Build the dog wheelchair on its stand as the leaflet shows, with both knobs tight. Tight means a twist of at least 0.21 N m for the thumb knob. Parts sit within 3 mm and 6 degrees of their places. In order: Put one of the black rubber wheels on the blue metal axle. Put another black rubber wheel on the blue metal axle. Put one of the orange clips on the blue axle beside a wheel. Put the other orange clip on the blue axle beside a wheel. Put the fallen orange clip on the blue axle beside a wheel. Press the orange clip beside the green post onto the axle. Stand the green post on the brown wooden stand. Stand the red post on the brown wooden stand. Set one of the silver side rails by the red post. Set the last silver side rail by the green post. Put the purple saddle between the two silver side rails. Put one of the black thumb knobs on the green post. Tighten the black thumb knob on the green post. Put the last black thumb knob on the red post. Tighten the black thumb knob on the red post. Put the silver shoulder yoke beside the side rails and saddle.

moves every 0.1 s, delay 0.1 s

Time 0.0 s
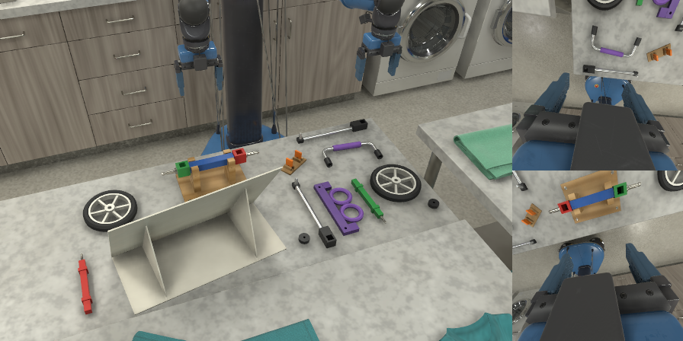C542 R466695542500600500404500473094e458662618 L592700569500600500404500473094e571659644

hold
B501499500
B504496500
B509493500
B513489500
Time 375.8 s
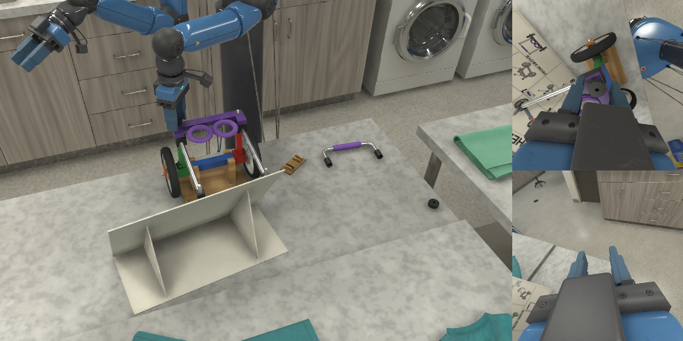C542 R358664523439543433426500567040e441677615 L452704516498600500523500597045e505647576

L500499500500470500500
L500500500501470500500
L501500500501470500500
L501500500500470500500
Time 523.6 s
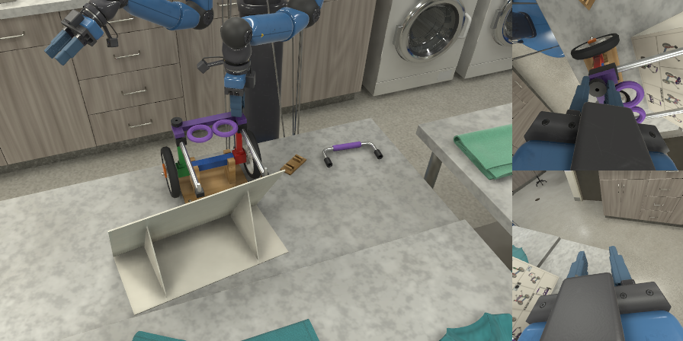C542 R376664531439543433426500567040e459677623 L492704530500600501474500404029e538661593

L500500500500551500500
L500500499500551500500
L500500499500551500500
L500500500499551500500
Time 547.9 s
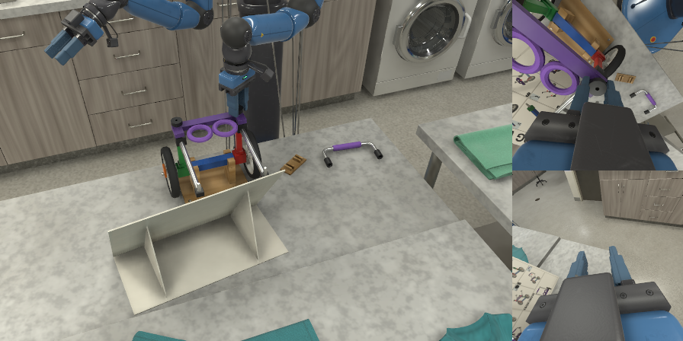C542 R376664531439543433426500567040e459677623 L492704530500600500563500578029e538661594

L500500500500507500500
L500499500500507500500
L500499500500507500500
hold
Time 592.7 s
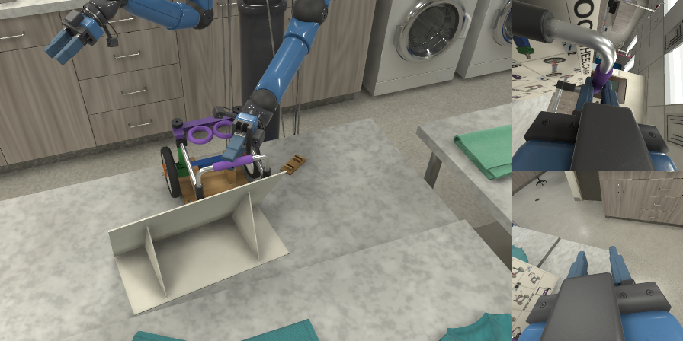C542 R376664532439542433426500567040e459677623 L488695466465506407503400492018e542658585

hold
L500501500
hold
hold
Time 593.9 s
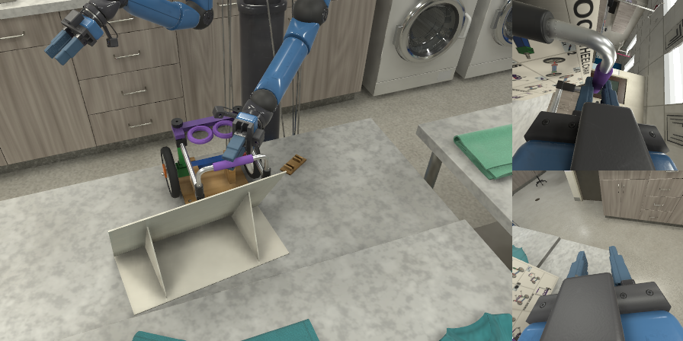C542 R376664531439542433426500567040e459677623 L488695466465506407503400493018e542658586

hold
hold
L500504500
hold
hold
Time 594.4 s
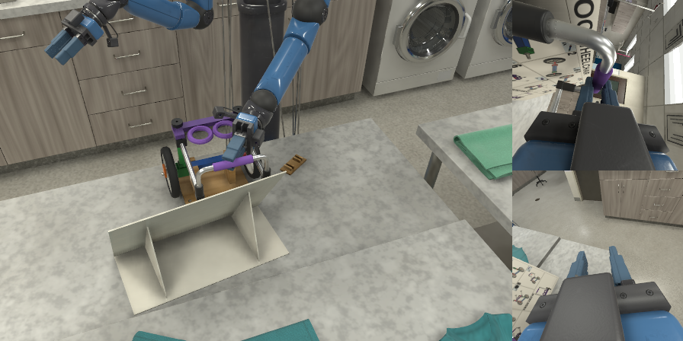C542 R377664532439542433426500567040e459677623 L488695466465506407503400493018e542658585

L500504500
hold
L500505500
hold
hold
L501506500
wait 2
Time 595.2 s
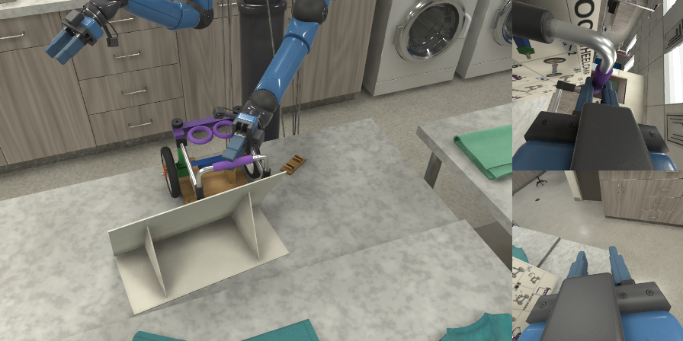C542 R377664532439542433426500567040e459677623 L488695466465506407503400493018e542657585

hold
L500506500
hold
L500506500
hold
L501507500
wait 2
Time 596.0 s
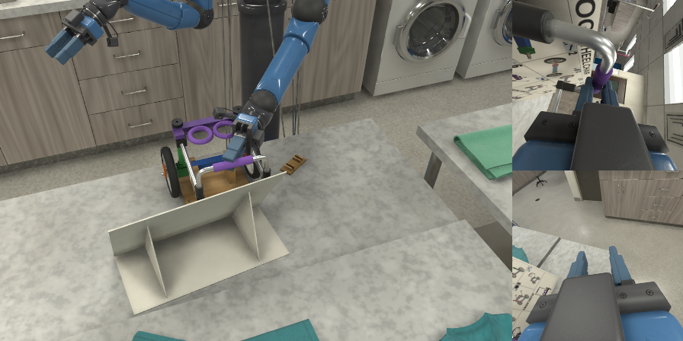C542 R376664532439542433426500567040e459677623 L488695466465506407503400493018e542657584

L501508500
hold
L500501499501500500500
L500501500
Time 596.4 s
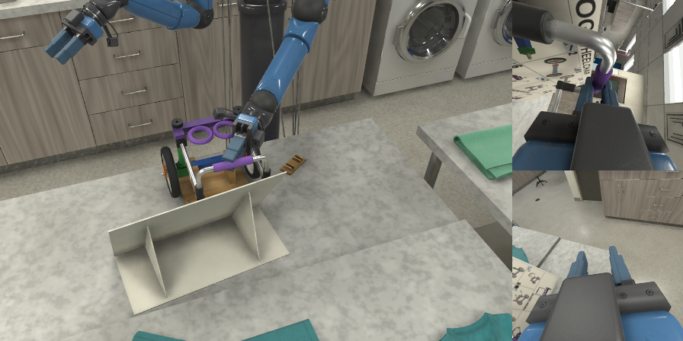C542 R377664532439542433426500567040e459677623 L488695466464506407502400493018e542657584

hold
hold
hold
hold
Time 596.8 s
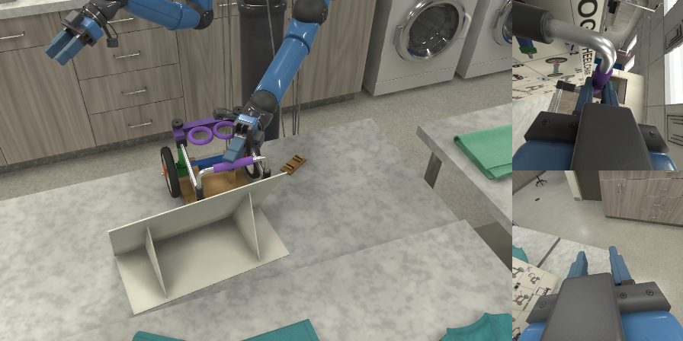C542 R377664531439543433426500567040e459677623 L488696466465506407503400493018e542658585

L500500502501500501520
hold
hold
hold
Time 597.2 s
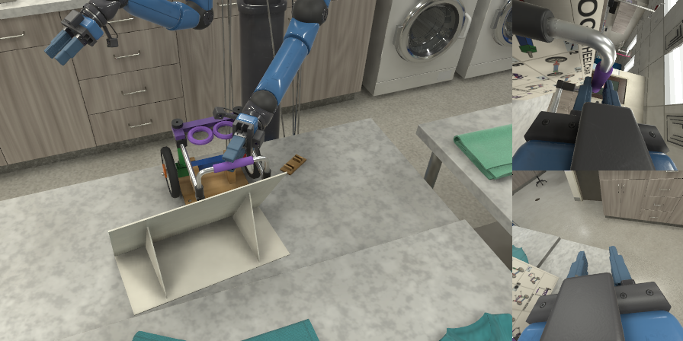C542 R376664531439543433426500567040e459677623 L488696466464507407503400492030e542658585

L500499500500500500500
hold
hold
hold
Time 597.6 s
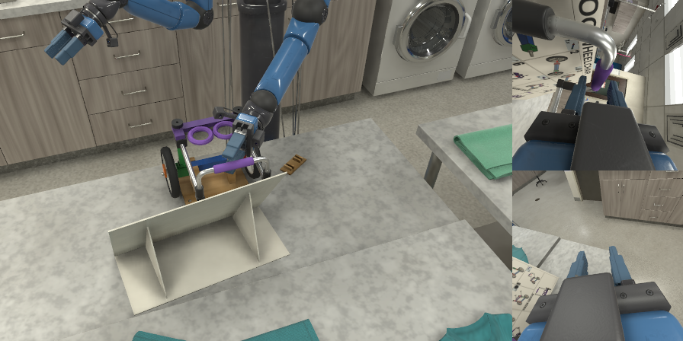C542 R376664531439543433426500567040e459677623 L488696466464507407503400492038e542658585

hold
L500500501
L501499503
L502499505
L502498506
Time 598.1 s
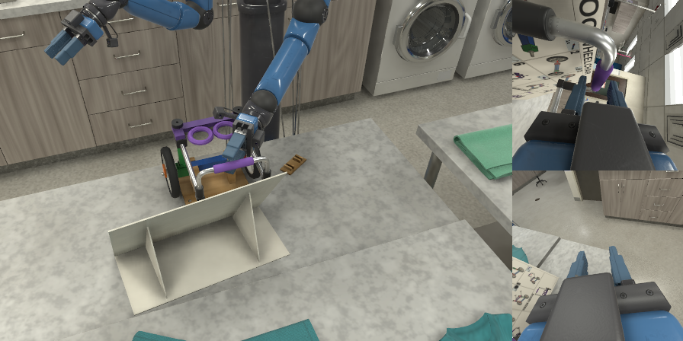C542 R376664531439543433426500567040e459677623 L488696467464507407503400492038e543659586

L503498508
L504497509
L505495510
L504494511
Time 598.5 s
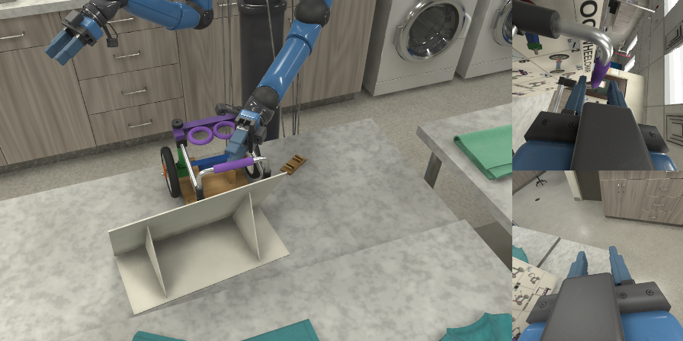C542 R376664531439543433426500567040e459677623 L490695470464507407503400492038e545662591

L503493510500499502500
L502493509501499505500
L501494508502498508500
L500495506503497510500
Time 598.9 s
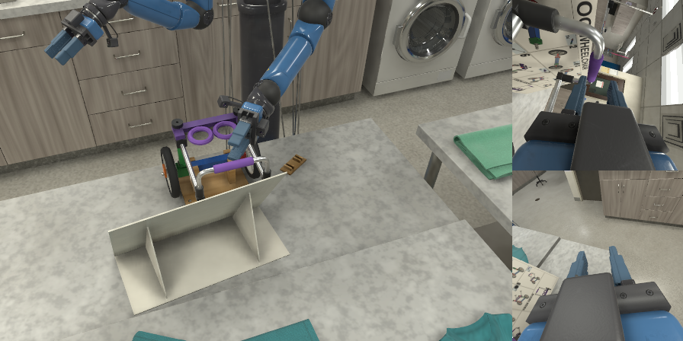C542 R376664531439542433426500567040e459677623 L491692474465506407507401491038e548666597

L499496504504496512500
L499497503505496513504
L499498503505496514500
L499498503505495515500
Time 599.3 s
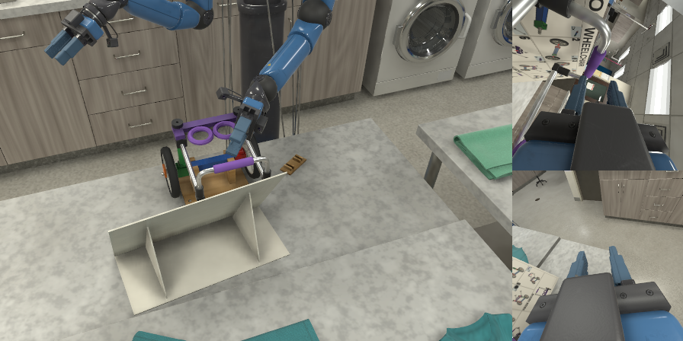C542 R376664531439543433426500567040e459677623 L491691476469506405525404485038e548667599

L499497504505495515500
L498497504505495514500
L498498504505494514500
L498498505505494514500
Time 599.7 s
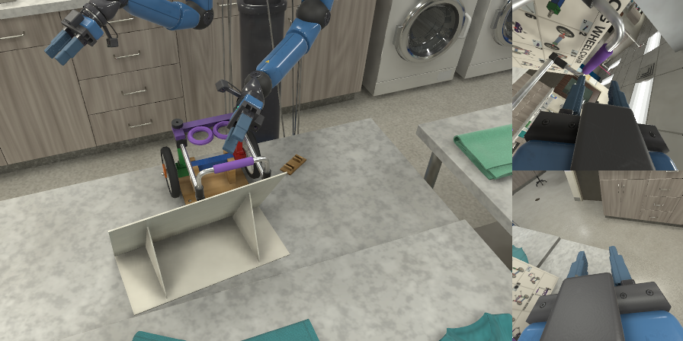C542 R376664531439543433426500567040e459677623 L490690478475508404547414481042e547668601

L498498505505494514503
L498499505506494513500
L498499505506494513500
L498498505506493513500
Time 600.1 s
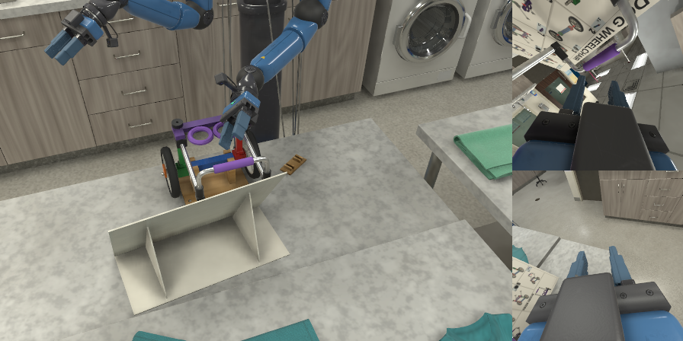C542 R376664531439543433426500567040e459677623 L490689480482511402566428479042e545668602

L498498506506493513500
L498499506507494513500
L498499506507494513500
L497499506507493513500
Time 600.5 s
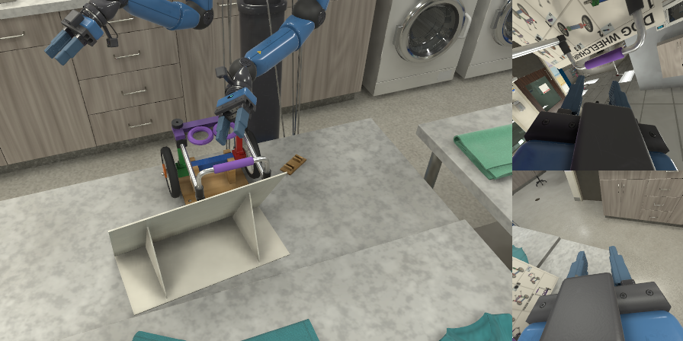C542 R376664531439543433426500567040e459677623 L489689482489518402581445480045e543668603

L497499506508493513500
L497500506508494512500
L496500506508494512500
L496501507509494512504
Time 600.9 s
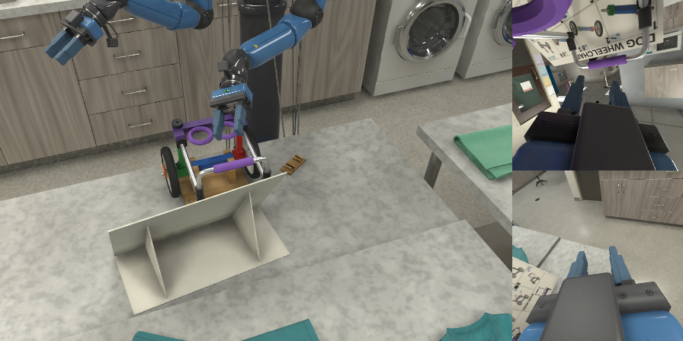C542 R376664531439543433426500567040e459677623 L487689485494528404592464484045e542667603

L497501507510494511500
L497502507510494511500
L496502508510494511500
L496501509510494510500
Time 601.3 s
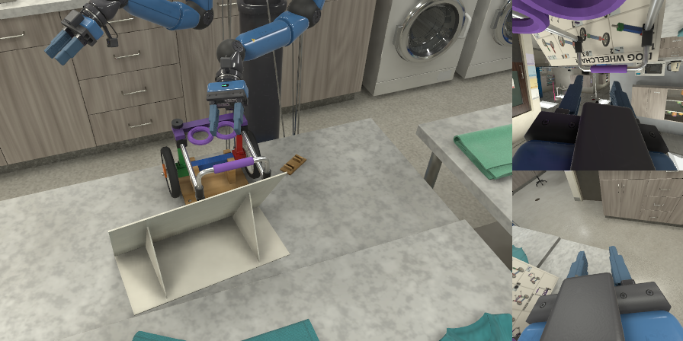C542 R376664531439543433426500567040e459677623 L486690488496541409598484489049e540666603

L496502509511494510500
L496504508512494510500
L496504508512495509500
L496504509512495509504
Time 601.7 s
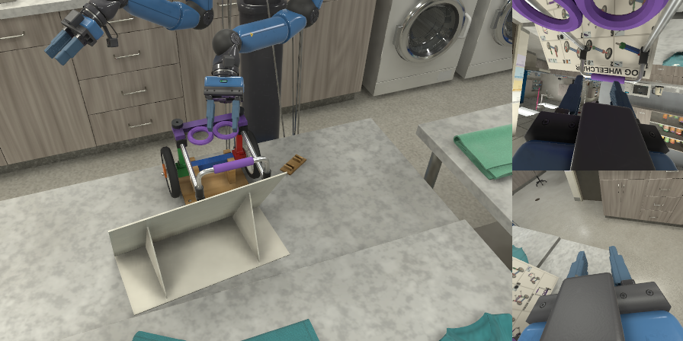C542 R376664531439543433426500567040e459677623 L484691492497555417600501497049e538665601

L495504509513495508500
L495505510513495507500
L495505510514495507500
L495505510515496507503
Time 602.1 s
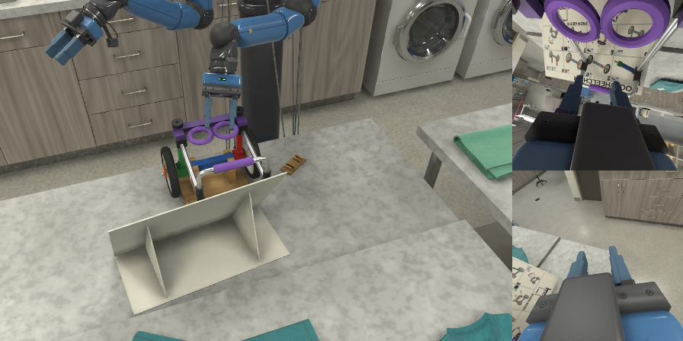C542 R376664531439543433426500567040e459677623 L482693496495570428599513506049e536663598

L496505510515496506500
L496504510515496505500
L496504511515497504500
L496505510515497503500
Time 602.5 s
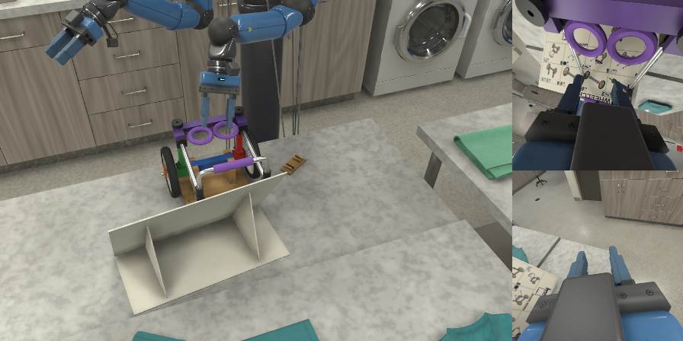C542 R376664531439543433426500567040e459677623 L480695501492584446597520516052e534660594

L496505510516497502500
L497504509516497501500
L497504508516497500506
L497503508516498499503
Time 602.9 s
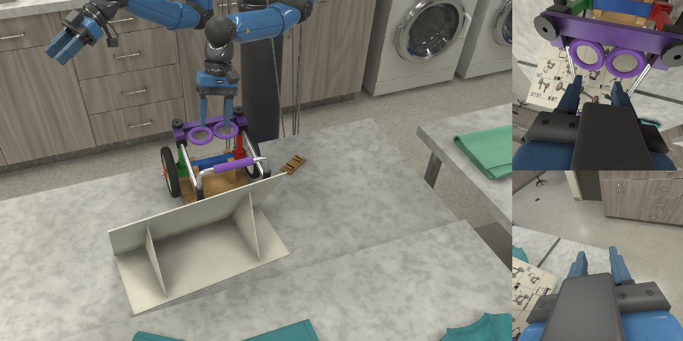C542 R376664531439542433426500567040e459677623 L478698505491594467595518525052e531654588

L498502508515498498500
L499502508514498497500
L499502507512499497500
L499501506510499498500
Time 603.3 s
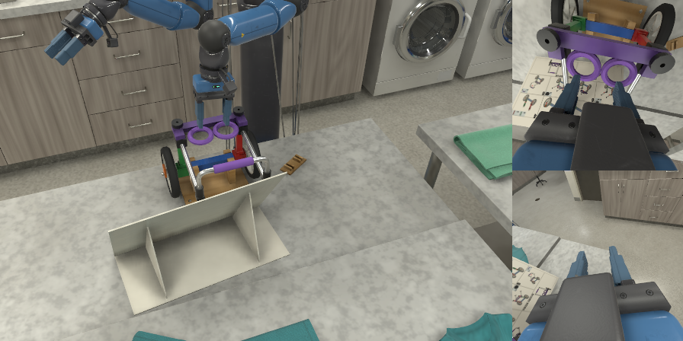C542 R376664531439543433426500567040e459677623 L477699509495599489595508532058e527645580

L500500504507499499500
L500500502504500499500
L500500501502500500500
hold
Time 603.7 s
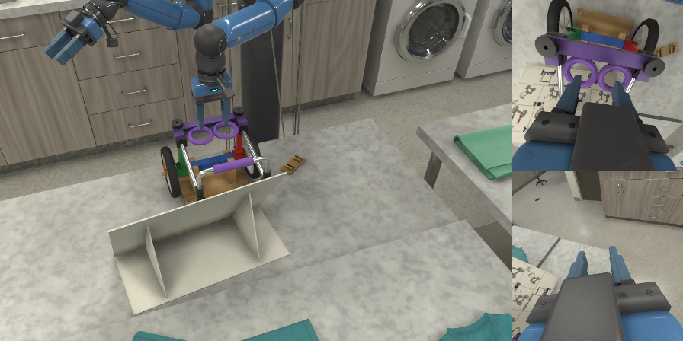C542 R376664531439543433426500567040e459677623 L477700511498600500594502533055e525639575

hold
hold
L500501500
hold
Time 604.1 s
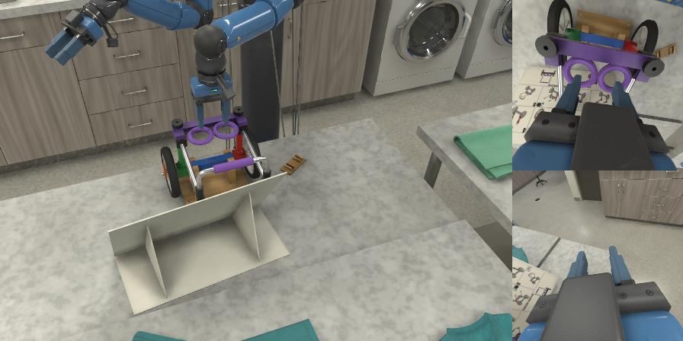C542 R376664531439543433426500567040e459677623 L477700511497600501594502533055e525639575

L500502500
L500504500500500499500
L500506500501500499500
L500505500
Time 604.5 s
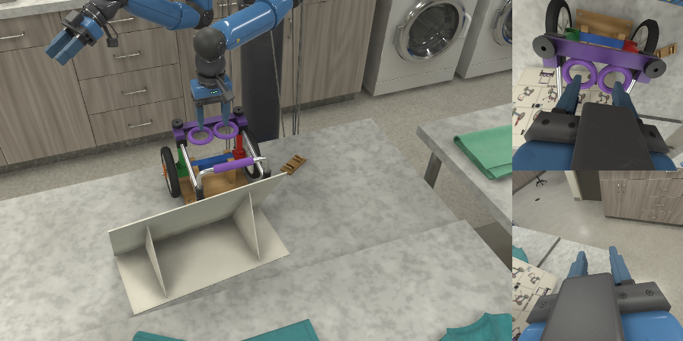C542 R376664531439543433426500567040e459677623 L477701511498600501594501533055e525639575

L500504500
L500505500500500500503
L500505500
L500505500
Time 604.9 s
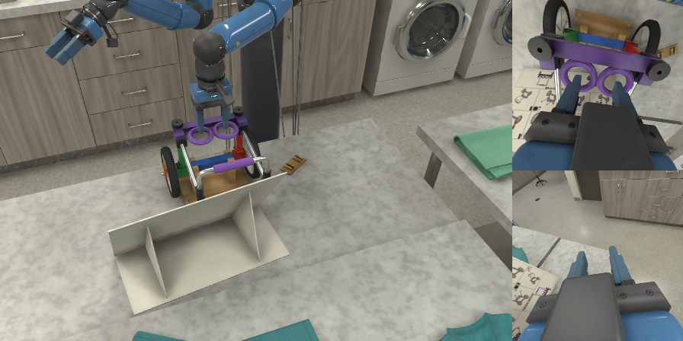C542 R376664531439543433426500567040e459677623 L477704511498600502594501533055e524637574

L500506501501500500500
L500506501501500500503
L500505500500500500495
L500505500500500500494
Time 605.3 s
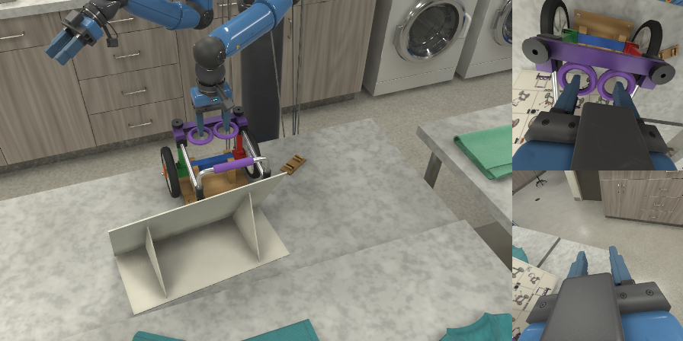C542 R376664531439543433426500567040e459677623 L477706511498600503594501533058e524636574

L500505500
L500505500501500500504
L500505501
L500505501
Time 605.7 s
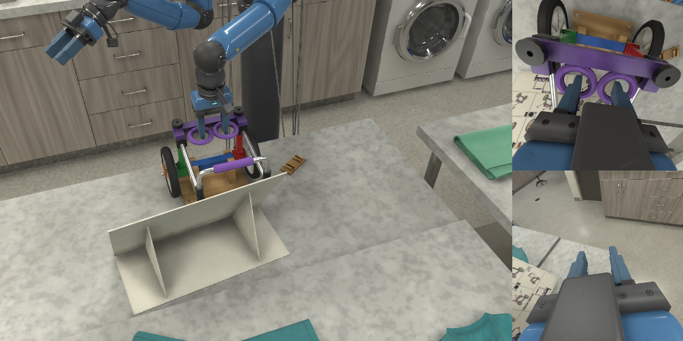C542 R376664531439543433426500567040e459677623 L477709511498600504594500533052e523634572

L500505501
L500503501
L500502500
hold
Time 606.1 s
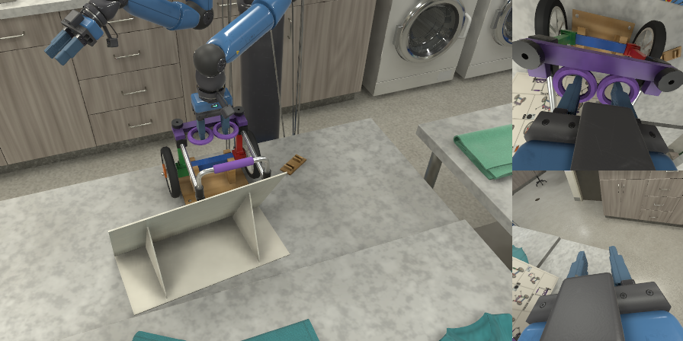C542 R376664531439543433426500567040e459677623 L477711511498600504594500533052e523633572

L500500500
hold
hold
L500500500500500499496
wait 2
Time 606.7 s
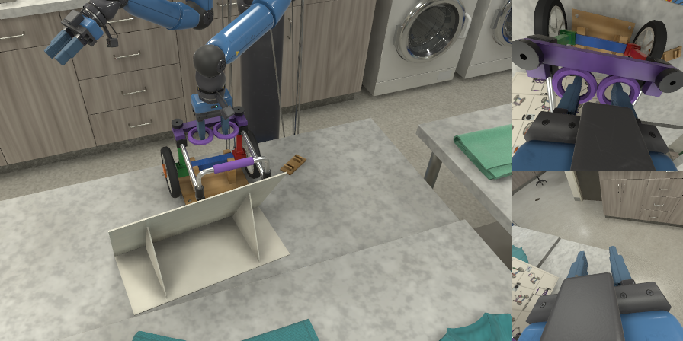C542 R376664531439543433426500567040e459677623 L477711511499600504594500533052e522632572

hold
L500499501500500500496
L500499501500500500496
L500500500501500500496
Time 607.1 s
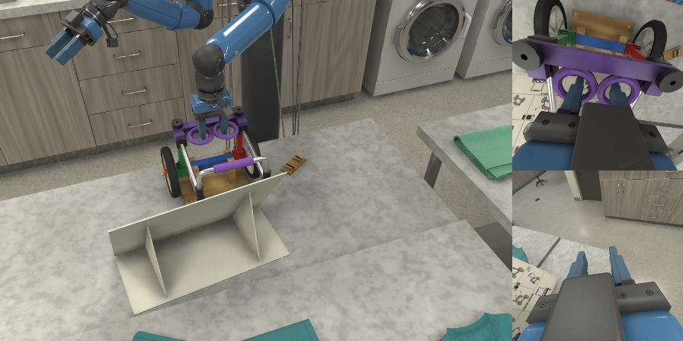C542 R376664531439543433426500567040e459677623 L476711511499600504594500533046e522632572

L501500500501500500496
L500499500500500501496
L500500500499500501496
L500500500500500500496
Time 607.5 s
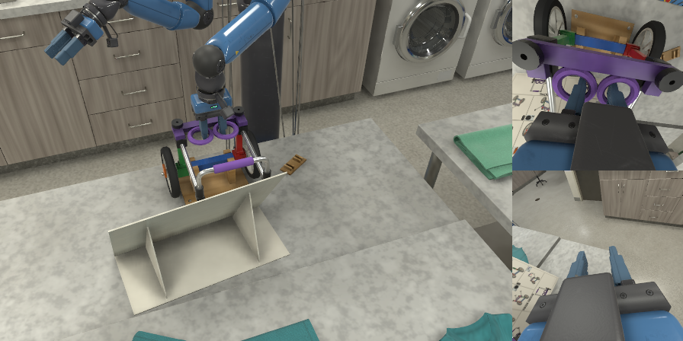C542 R376664531439543433426500567040e459677623 L476711511499600505594500533038e522632571

L500500501500500500496
L501500499500500500496
L501500498
L501500498500501500496
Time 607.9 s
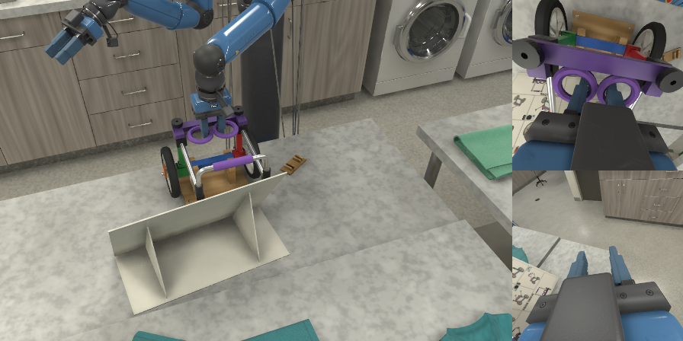C542 R376664532439542433426500567040e459677623 L476711512498600504594500533034e522632572

hold
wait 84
L501500499
L501499499499500499500
L501499500
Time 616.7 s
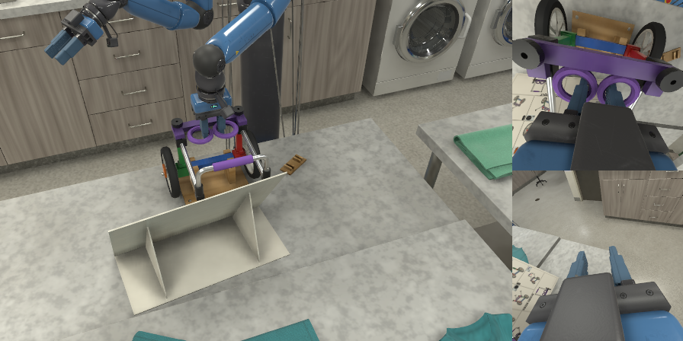C542 R376664531439542433426500567040e459677623 L476711512498600505594500533033e522632572

L501498500498501499500
L500498500
L500498500
L500498501498501499500
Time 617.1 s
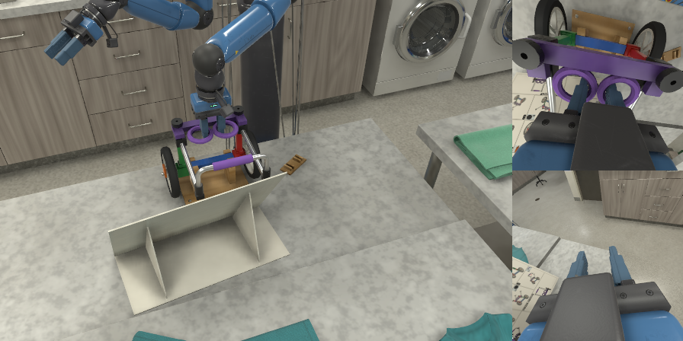C542 R376664531439543433426500567040e459677623 L476711512499600503594500533033e523635573

hold
hold
hold
hold
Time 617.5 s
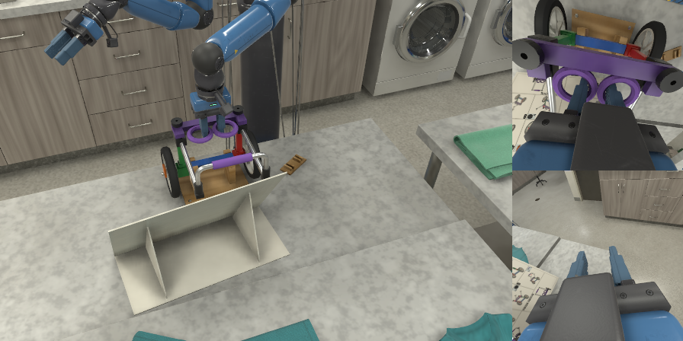C542 R376664531439543433426500567040e459677623 L476711512499600502594500533033e523636574

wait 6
L500499500499501500519
hold
hold
hold
hold
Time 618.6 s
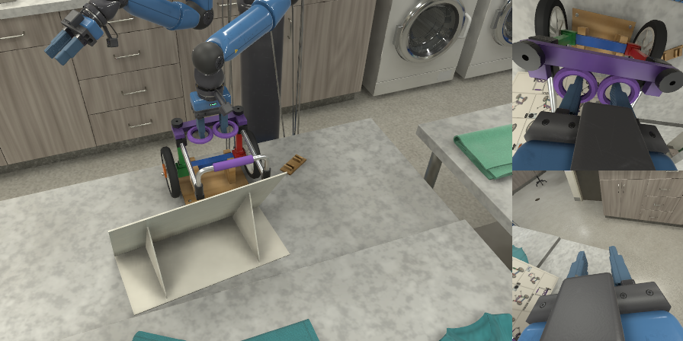C542 R376664531439543433426500567040e459677623 L476710512499600501595500533052e523636574

L500498501
L500496501
L501494501
L501491500
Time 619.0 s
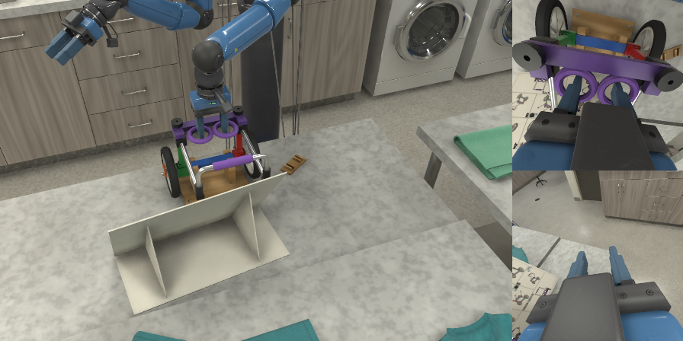C542 R376664531439543433426500567040e459677623 L476710512499600501595500532052e523637575

L500487500
L500485500
L500485500
L500484500
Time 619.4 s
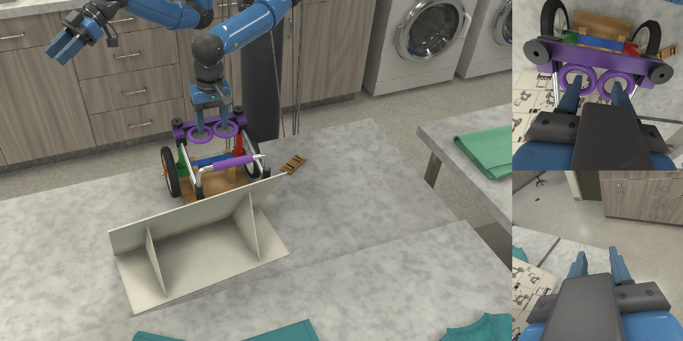C542 R376664531439543433426500567040e459677623 L476705512499600501595500532052e524638575

L500486501
L500488501
L500491501
L500493500
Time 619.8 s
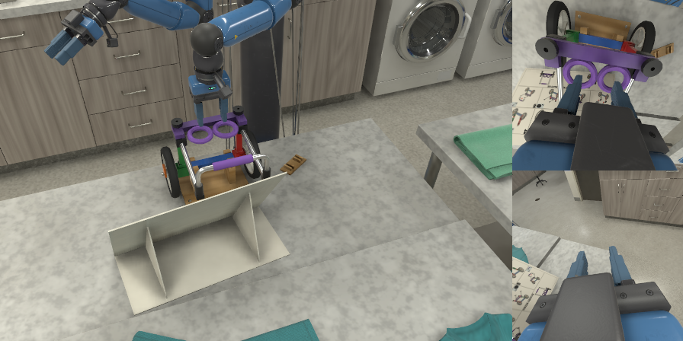C542 R376664531439543433426500567040e459677623 L476698512499600501595500532052e524639576

hold
hold
hold
L500498500
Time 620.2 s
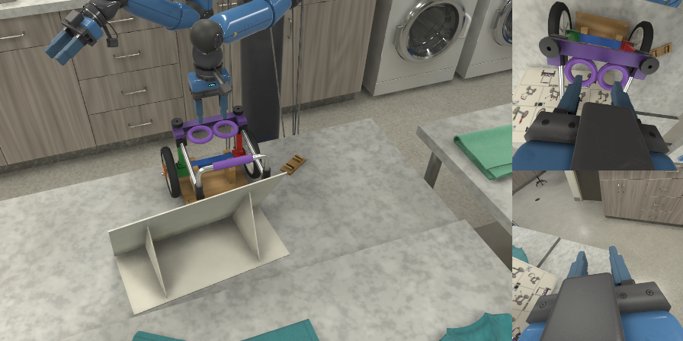C542 R376664531439543433426500567040e459677623 L476697512500600501595500532052e524639576

L500495500
L502493499500499500500
L505492497500498500505
L510492493499496501500
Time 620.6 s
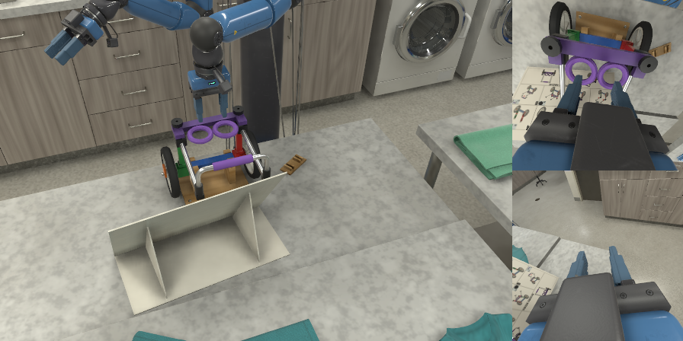C542 R376664531439543433426500567040e459677623 L476695512500600501594500533052e524639575

L516492489498495501500
L524495485497493502500
L530498482496490503507
L534501481495488503500
